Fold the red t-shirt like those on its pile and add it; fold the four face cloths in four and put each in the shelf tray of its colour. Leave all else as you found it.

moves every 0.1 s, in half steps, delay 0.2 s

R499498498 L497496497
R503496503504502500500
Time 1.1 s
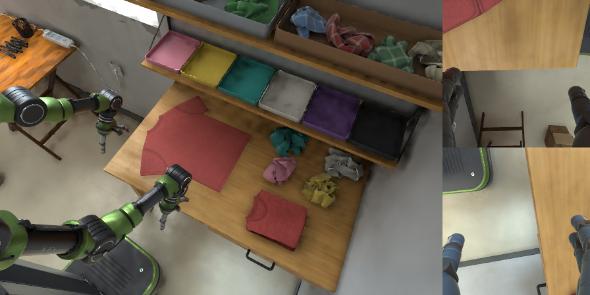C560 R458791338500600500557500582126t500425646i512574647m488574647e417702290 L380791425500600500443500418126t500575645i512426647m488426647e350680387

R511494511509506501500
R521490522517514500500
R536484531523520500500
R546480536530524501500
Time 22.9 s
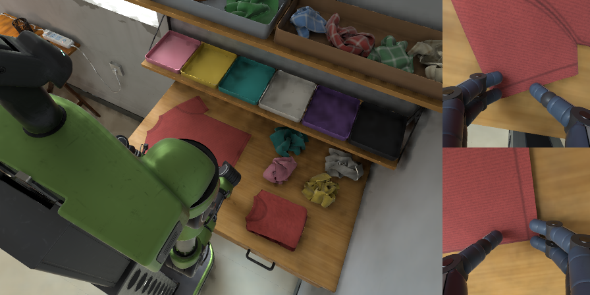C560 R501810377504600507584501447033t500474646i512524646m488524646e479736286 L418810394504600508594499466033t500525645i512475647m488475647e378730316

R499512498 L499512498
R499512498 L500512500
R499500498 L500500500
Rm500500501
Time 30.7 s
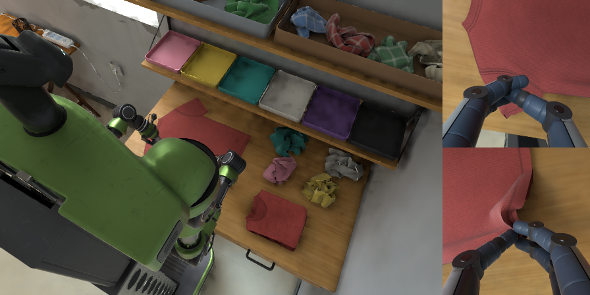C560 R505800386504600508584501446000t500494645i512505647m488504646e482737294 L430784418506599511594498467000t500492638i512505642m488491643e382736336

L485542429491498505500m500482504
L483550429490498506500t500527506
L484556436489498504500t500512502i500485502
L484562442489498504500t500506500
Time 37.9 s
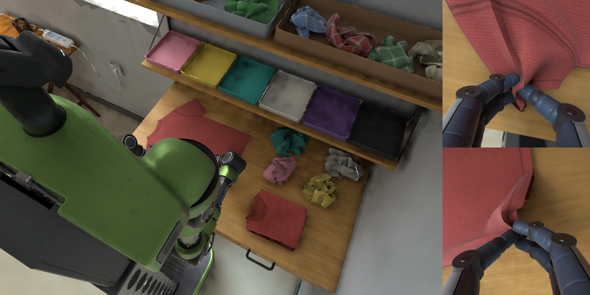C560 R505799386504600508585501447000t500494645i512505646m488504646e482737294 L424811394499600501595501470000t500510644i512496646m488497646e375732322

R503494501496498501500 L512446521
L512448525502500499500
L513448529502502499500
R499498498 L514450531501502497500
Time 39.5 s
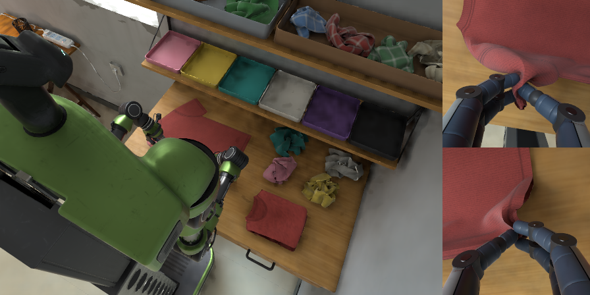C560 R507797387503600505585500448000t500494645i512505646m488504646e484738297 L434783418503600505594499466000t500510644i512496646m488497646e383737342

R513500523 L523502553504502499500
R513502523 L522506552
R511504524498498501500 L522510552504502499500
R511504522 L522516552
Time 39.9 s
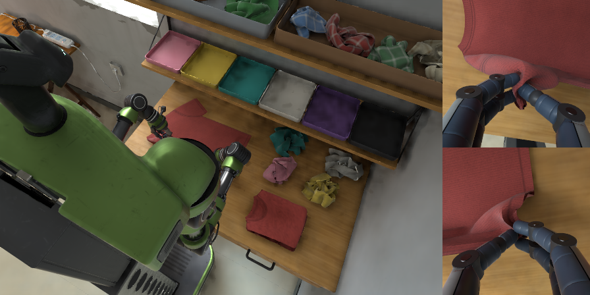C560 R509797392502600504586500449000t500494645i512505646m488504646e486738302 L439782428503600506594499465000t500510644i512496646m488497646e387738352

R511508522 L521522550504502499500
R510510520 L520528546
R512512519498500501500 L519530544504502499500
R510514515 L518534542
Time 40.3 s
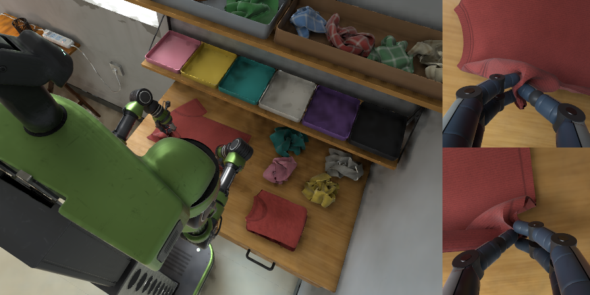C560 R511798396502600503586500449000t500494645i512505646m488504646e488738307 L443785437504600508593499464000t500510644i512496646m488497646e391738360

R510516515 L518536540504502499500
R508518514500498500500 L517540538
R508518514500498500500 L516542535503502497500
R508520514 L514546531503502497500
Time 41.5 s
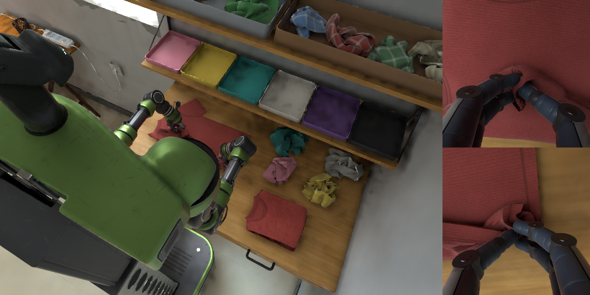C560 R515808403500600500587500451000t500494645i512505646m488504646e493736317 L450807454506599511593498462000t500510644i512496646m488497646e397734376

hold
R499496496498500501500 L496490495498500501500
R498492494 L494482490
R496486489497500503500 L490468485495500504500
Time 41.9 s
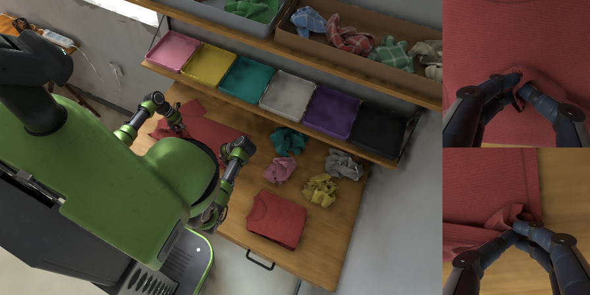C560 R515808403500600500587500451000t500494645i512505646m488504646e493736318 L450808454507599512592498462000t500510644i512496646m488497646e398734377

R494482485495500504500 L487458477493500505500
R493480481493500505500 L485452473491500505500
R490480480493500503500 L483452468491500505500
R489480478493500503500 L483456466491500505500
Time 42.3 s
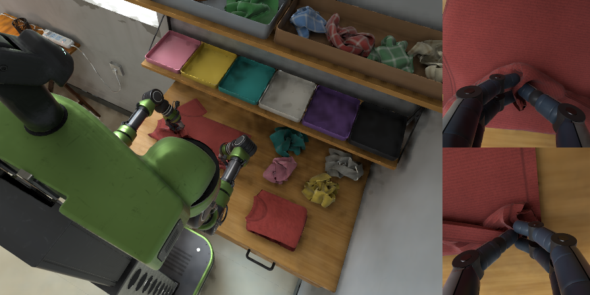C560 R514806402499600498587500451000t500494645i512505646m488504646e493736317 L449803452505599509592499462000t500510644i512496646m488497646e397735375

R489482476493500503500 L481462462490500506500
R488484475491500505500 L480468459490500506500
R485488473490500506500 L477472457490500506500
R485488473490500506500 L476476454488500507500
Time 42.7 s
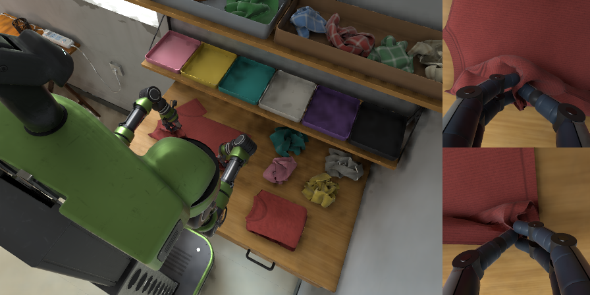C560 R513803398497600494587500451000t500494645i512505646m488504646e492737316 L446796446502600504592500462000t500510644i512496646m488497646e395736371

R485488473488500507500 L477478451487500505500
R486490475486500508500 L478482455485500506500
R489492478486500508500 L483488462486500508500
R494500490489500504500 L493504488490500506500
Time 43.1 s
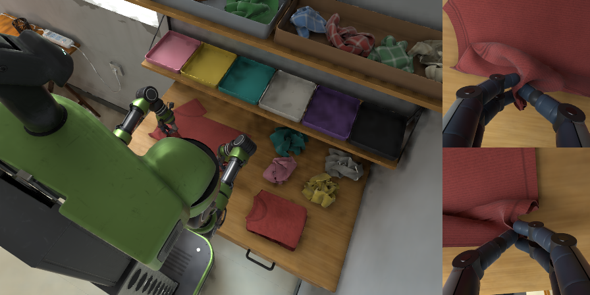C560 R510801394493599487587500451000t500494645i512505646m488504646e492737314 L442792438498600497592500462000t500510644i512496646m488497646e394737367

R501508502 L504522509
R505514509 L513536527
R507516512 L514542531
R509518512 L515544528
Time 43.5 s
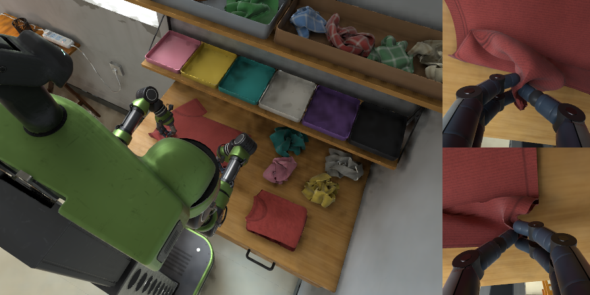C560 R509801392490598482587499451000t500494645i512505647m488504646e493737316 L441793436495599491592501462000t500510644i512496646m488497646e394737367

R508518514 L512544525500500500500
R507518512 L510540520
R505516509 L508532514
L503518507
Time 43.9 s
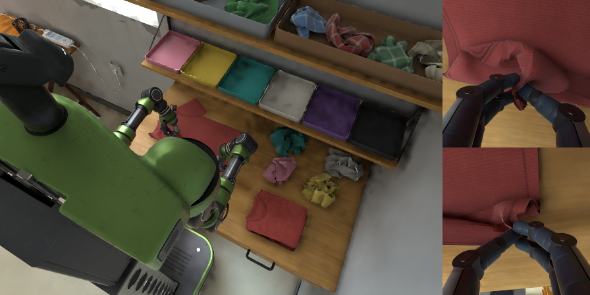C560 R511805395490598481587499451000t500494645i512505647m488504646e494736319 L443801441495599491592501462000t500510644i512496646m488497646e396735373

R503504501 L501508502
hold
hold
hold
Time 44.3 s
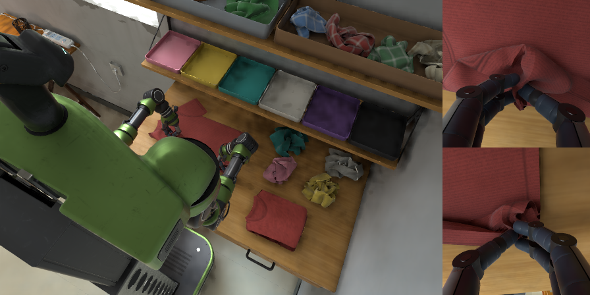C560 R511806396490598481587499451000t500494645i512505646m488504646e495736321 L444804443495599491592501462000t500510644i512496646m488497646e398734376

R497494497502500499500 L498486494502500499500
R496488495504500499500 L496470491
R494482490507500497500 L490450480504500499500
R492476484510500494500 L483440468
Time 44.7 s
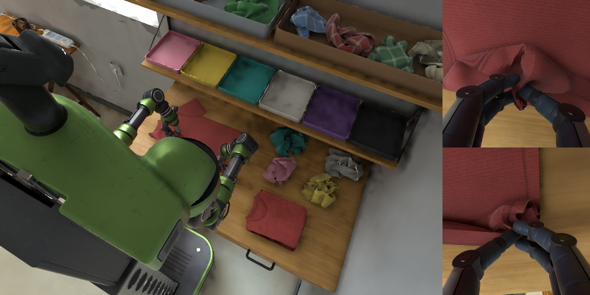C560 R511806396490598482587499451000t500494645i512505646m488504646e495736321 L444803443495599491592501462000t500510644i512496646m488497646e397735376

R488476479512500493500 L476438456503500497500
R486478475512500493500 L472446444505500496500
R483484472514500492500 L468462435507500495500
R483488472514500492500 L466478429511498496500
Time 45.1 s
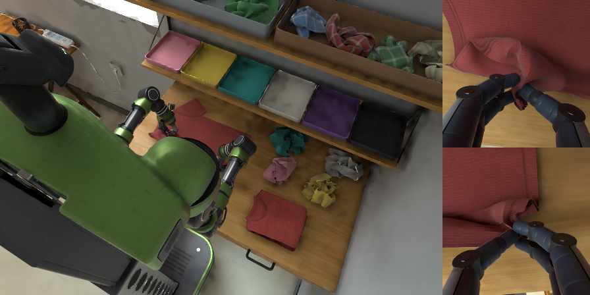C560 R510802393494599488587500450000t500494645i512505646m488504646e492737315 L441794437496600493592501462000t500510644i512496646m488497646e395736369

R482492470514500492500 L465490426511498496500
R485494472512500493500 L464494424512498493500
R484496470513500495500 L463496422510498494500
R486496469513500495500 L463496422512498493500
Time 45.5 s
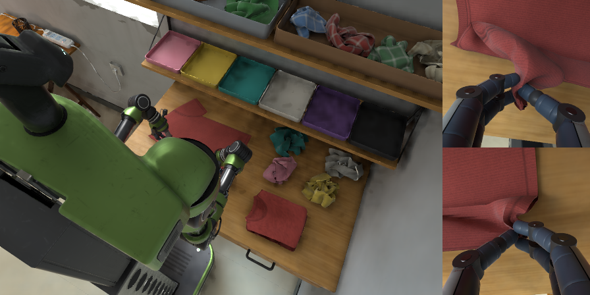C560 R507801389498600496587500450000t500494645i512505646m488504646e488738306 L436790426499600499593500462000t500510644i512496646m488497646e389738355

R483500468512500493500 L464502424510498494500
R483502466512500493500 L462508425512498493500
R483506466514502492500 L464520428510498494500
R483510468514502492500 L467534431511498496500
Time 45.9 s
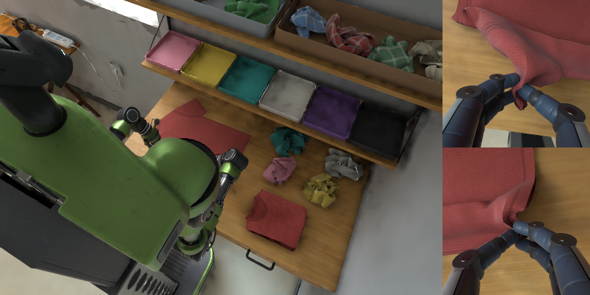C560 R505800384501600503587500450000t500494645i512505646m488505646e483738297 L430790413504600506593499463000t500510644i512496646m488497646e382736337

R483514468514502492500 L469546437509498496500
R484516470512502493500 L473552442509500496500
R488516475511502496500 L478548455507500495500
R491514482 L484538465507500495500
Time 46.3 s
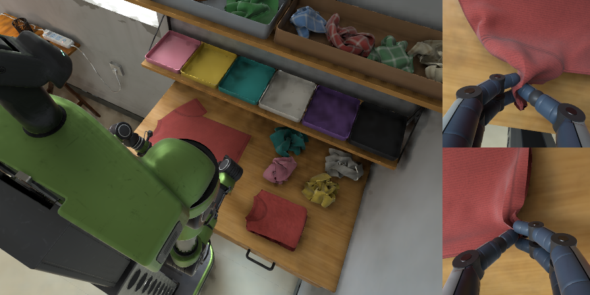C560 R502802379506599511586501450000t500494645i512505646m488505646e479736287 L425796402506599513593499464000t500510644i512496646m488497646e377732322

R496508489506500498500 L490524480
R498504494
hold
hold
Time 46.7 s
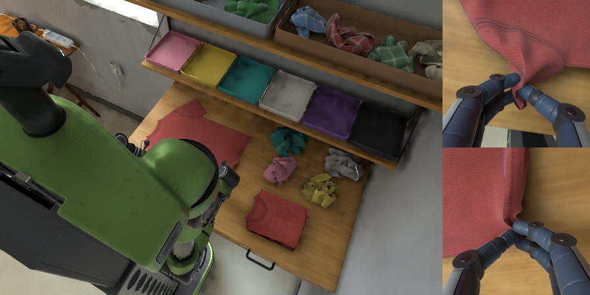C560 R501804376508598516586501449000t500494645i512505646m488505646e476735282 L422802396509598516593498464000t500510644i512496646m488497646e376729314

hold
B498500500
B489500500
B475500500
B459500500
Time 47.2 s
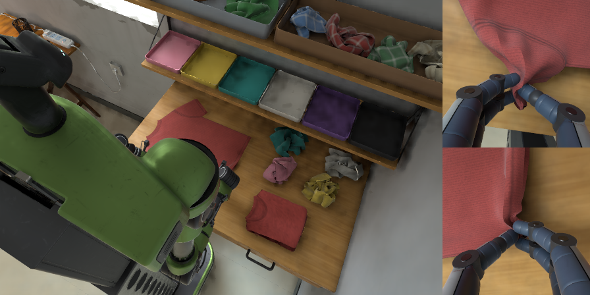C560 R501804376508598516586501449000t500494645i512505646m488505646e476735281 L422802396508598516593498464000t500510644i512496646m488497646e376728314

B448500500
B442500500
B441500500
B447500500
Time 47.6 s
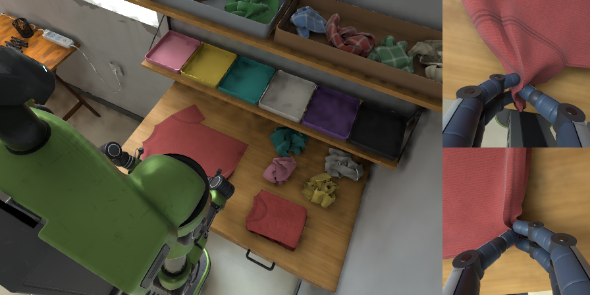C560 R494805363508598516586501449000t500494645i512505646m488505646e469735267 L415802384508598516593498464000t500510644i512496646m488497646e369728300

B458500500
B472500500
hold
R502502506498500501500
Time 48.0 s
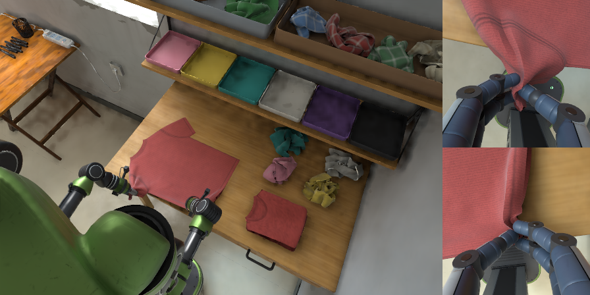C560 R483804342508598517586501449000t500494645i512505646m488505646e459735248 L404802363509598516593498464000t500510644i512496646m488497646e359728281

R502502506
hold
hold
hold
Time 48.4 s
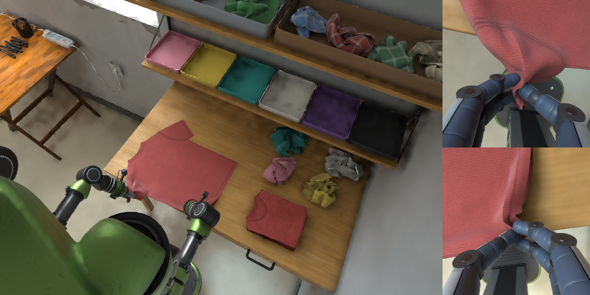C560 R483804341508598516586501449000t500494645i512505646m488505646e458735246 L404802361508598516593498464000t500510644i512496646m488497646e357729279

hold
hold
R501500502
L501498502
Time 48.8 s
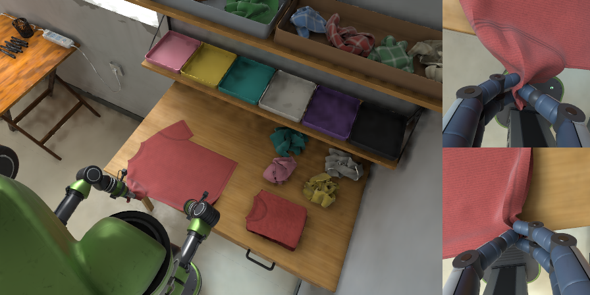C560 R482804340508598516586501449000t500494645i512505646m488505646e458735246 L403802361509598516593498464000t500510644i512496646m488497646e357728278

R501496502496500501500 L502490506496500501500
R501492502491500504500 L504480509495500504500
R504488505486498508500 L509466518490500506500
R505488509480498510500 L514458525486502508500
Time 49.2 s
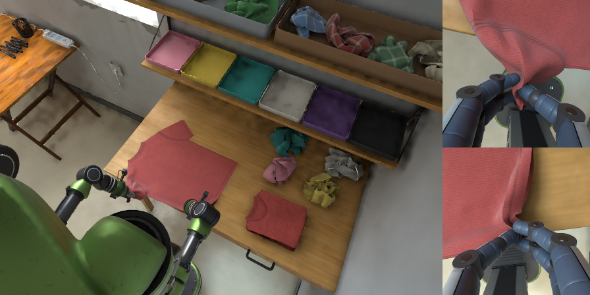C560 R482804341508599515586501449000t500494645i512505646m488505646e458735246 L404802361508598515593498464000t500510644i512496646m488497646e357729279

R507488512478498511500 L517456532484502508500
R507488512476498511500 L518460536482502509500
R507490512476498511500 L519468538482502509500
R507490512475498514500 L521476537480502510500
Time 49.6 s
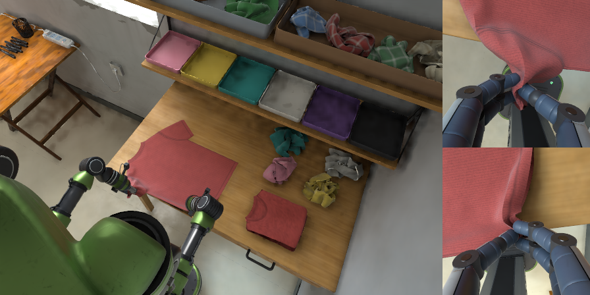C560 R483802342503600506587500450000t500494645i512505646m488505646e461736252 L405796365505600509593499464000t500510644i512496646m488497646e358732286

R509494512475500514500 L521484537480502510500
R509494513477500513500 L521488539479500512500
R510496515476500511500 L522490545479500512500
R509496518476500511500t500530480 L525490548478502511500
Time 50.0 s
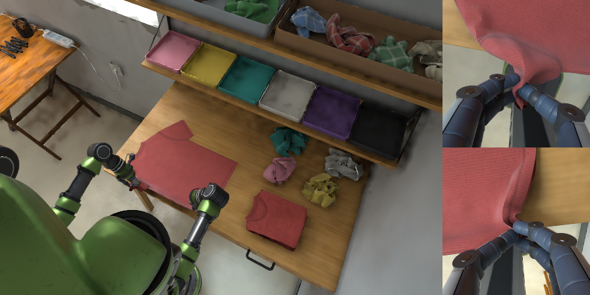C560 R484801344495600491587500451000t500494645i512505646m488505646e465738262 L409791371499600497593500463000t500510644i512496646m488497646e362736299

R509498518476500511500 L525494548478502511500
R508498516477500513500 L525496548478502511500
R508500516477500513500 L525500548476502511500
R510500515477498513500 L526504550476502511500
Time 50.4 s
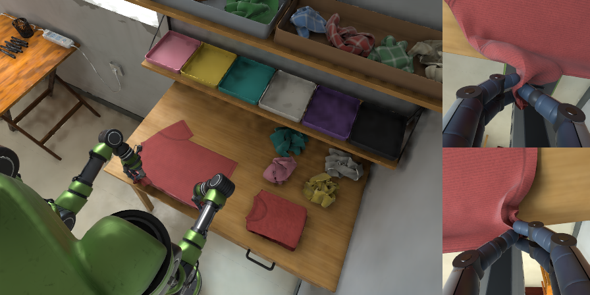C560 R486801346488597478587499451000t500494645i512505646m488504646e470738273 L413790379492599485593502462000t500509644i512496646m488497646e368738314

R511504517479498512500 L526514550478504511500
R510506515478498511500 L526522550478504511500
R508508516478498511500 L525530548478504511500
R508510516478498511500 L524532546479502508500
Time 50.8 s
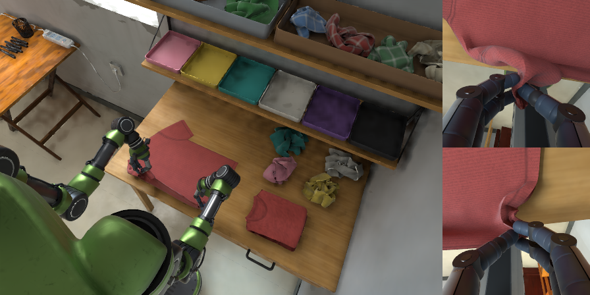C560 R487801349481592465587499451000t500494645i512505646m488504646e475736283 L417791387485595472592503461000t500509644i512496646m488497646e375737331

R510512515479498512500 L524534544481502507500
R510514515481498512500 L523534543483502506500
R511516517481498512500 L524538540483504506500
R510516515483498511500 L521538539487502505500
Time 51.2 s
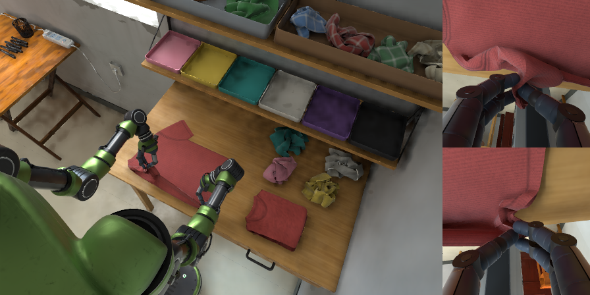C560 R489803352476585453588499453000t500494645i512505646m488504646e481733294 L421796395479589460591502459000t500509644i512496646m488497646e382732347

R509516513485498510500 L517536532489502504500
R507512508488500509500 L511528522493502503500
R503506503491500505500 L505516509
hold
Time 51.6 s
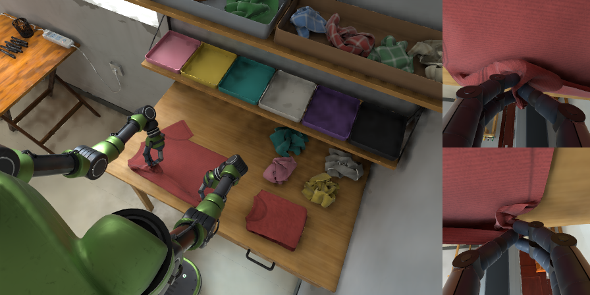C560 R490806354471577444589500454000t500494645i512505646m488504646e487727307 L425803402475584452590502457000t500509644i512496646m488497646e390724363

hold
hold
L499498498
hold
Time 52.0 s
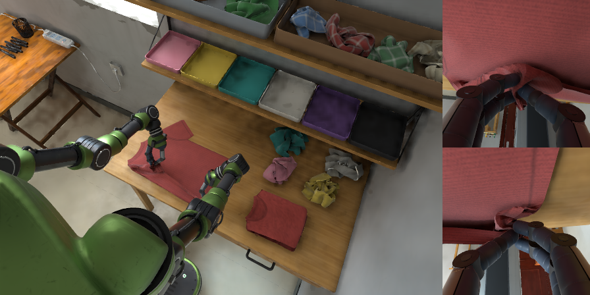C560 R491807355469574441589500454000t500494645i512505646m488504646e490724312 L426805403474583451590502456000t500509644i512496646m488497646e392720368

hold
hold
hold
hold
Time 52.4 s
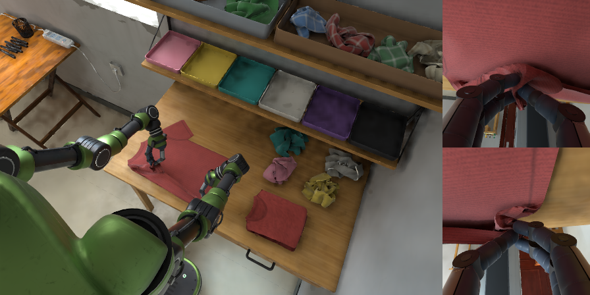C560 R491807355469574441589500454000t500494645i512505646m488504646e490723312 L426805403474583451590502456000t500509644i512496646m488497646e392720368

L499496498
R499498496 L499496498
hold
hold
hold
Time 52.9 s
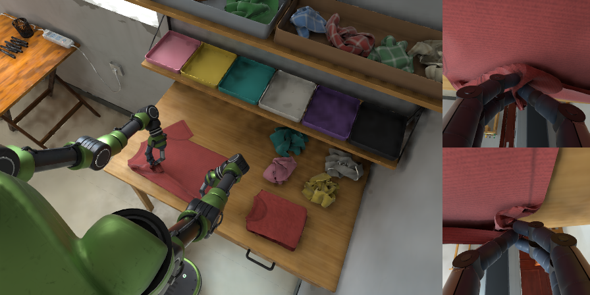C560 R491806355469574441589500454000t500494645i512505646m488504646e490724312 L426805404474583451590502456000t500509644i512496646m488497646e392720368

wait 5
R501498502502500499500
R505498507504500499500 L500500500
R507498512505500496500
R510498515507500495500 L501502502
R511498517509500495500 L501502504503498501500
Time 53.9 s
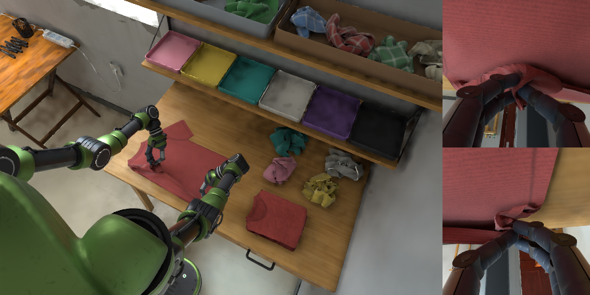C560 R491807356469575442589500454000t500494645i512505646m488504646e490724312 L426805404474583451590502456000t500509644i512496646m488497646e392720368

R513498516509500495500 L501504504
R509498513507500497500
R508498510506500498500 L498502501
R504498505504500499500
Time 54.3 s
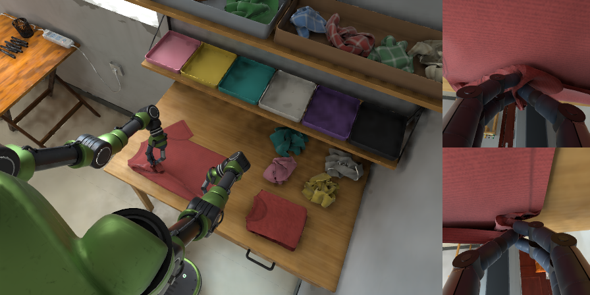C560 R493807359472579445589500454000t500494645i512505646m488504646e490723312 L426806405474583451590502457000t500509644i512496646m488497646e393719369

hold
L499498498
hold
hold
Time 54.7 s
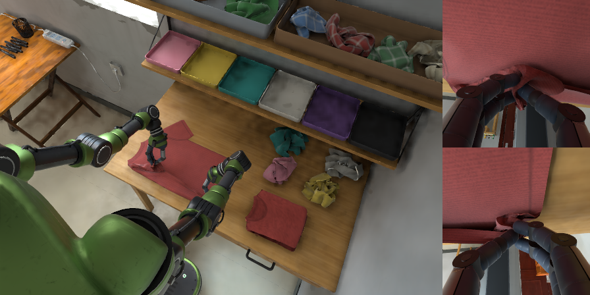C560 R494807360472580447589500454000t500494645i512505646m488504646e491723313 L426806405474584451590502457000t500509644i512496646m488497646e393719370

Rt500529481i500478487m500478488 Lt500473484i500521488m500523487
Rt500516489i500489493m500490493 Lt500484491i500509494m500510493
Rt500493498i500510499m500510499 Lt500506499i500489499m500489499
Rt500479501i500517500m500521501 Lt500519501i500477501m500478500
Rt500474502i500525501m500525502 Lt500523502i500475501m500474501
Ri500518501 Lt500517502i500482501m500481501
Rt500492500m500508500 Lt500506500i500493500m500492500
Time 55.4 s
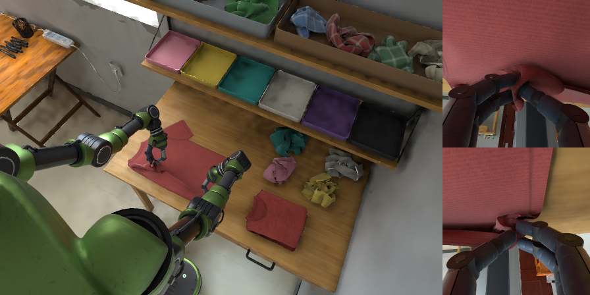C560 R494807360472580447589500454007t500488644i512512645m488512645e491723313 L426806405474584451590502457010t500515644i512487645m488488645e393719370

Ri500503500 Lt500501500
Rt500501500
hold
hold
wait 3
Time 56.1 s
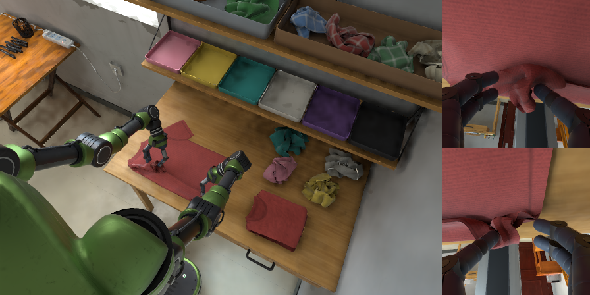C560 R494807360472580447589500454042t500470646i512529646m488529647e491723313 L426806405474584451590502457042t500530645i512471646m488471646e393719370

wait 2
R501494504505500496500 L503492501507500497500
R504490509512500493500 L505484507513498495500
R506482515519502488500 L509474513522496489500
R508474521527504485500 L512466521527496487500
R509470524530504482500 L514464525533494485500
R513468527531504481500 L515462528535494484500
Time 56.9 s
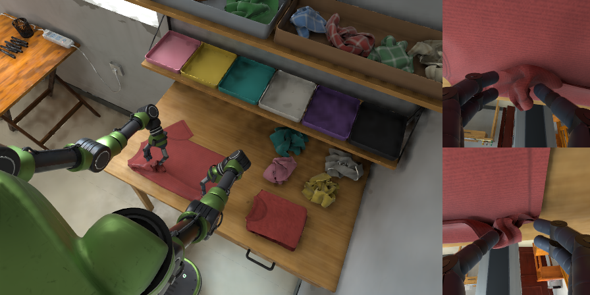C560 R495805362475584451588499453042t500470646i512529646m488529647e489725309 L427805406477587456591503458042t500530645i512471646m488471646e391722365

R516468530531506481500 L517464528533492485500
R517466532530508482500 L516464530533490485500
R519464531530510482500 L517466532532488483500
R519464531530510482500 L515466533532486483500
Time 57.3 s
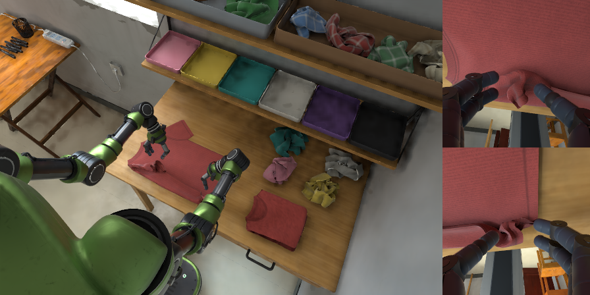C560 R497801367483593468587499451042t500470646i512529646m488529647e484730301 L430799412486596474592503462042t500530645i512471646m488471646e386728356

R519464531530510482500 L512466532532486483500
R519464533530510482500 L512466532532486483500
R522464534530510482500 L512466532533488485500
R522464534530510484500 L512468532533488485500
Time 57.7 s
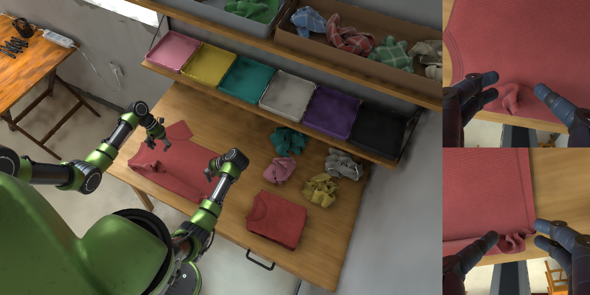C560 R501795373492599485584499446042t500470646i512529646m488529647e481733295 L433793418497600492595500469042t500530645i512471646m488471646e383731349

R520468529527508485500 L511472528527490487500
R515474522522506489500 L508480521522492489500
R507484512512504493500 L505486513
hold
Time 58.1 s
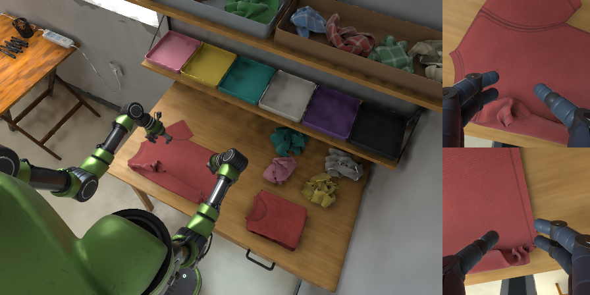C560 R505789380501600502581501441042t500470646i512529646m488529647e480734291 L435788424505599510597497476042t500530645i512471646m488471646e381734343

R501498502 L500498500502498499500
hold
hold
R499498498
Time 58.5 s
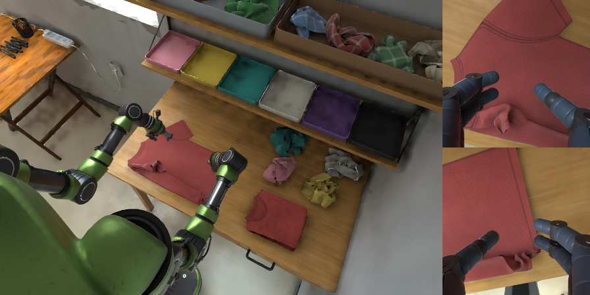C560 R506787382504600508580501439042t500470646i512529646m488529647e479734290 L436786426508598515597496478042t500530645i512471646m488471646e380734342

hold
hold
L500500500
hold
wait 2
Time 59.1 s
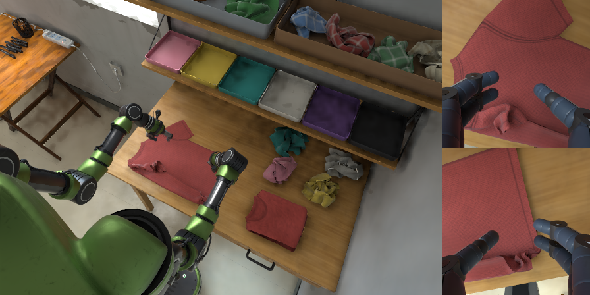C560 R506787382504600508580501440042t500470646i512529646m488529647e479734290 L436787426508598516598496478042t500530645i512471646m488471646e380734342

hold
R494496490504506500500t500505500i500492500m500492500 L496496489504496494500t500495500i500505500m500504500
R488494479510512498500i500490500m500490500 L489494476507492491500
R479490463516522498500t500505500i500495500m500495500 L482490460512484482500t500495500m500504500
R473484453521528498500t500505500i500495500m500495500 L477484447515478479500
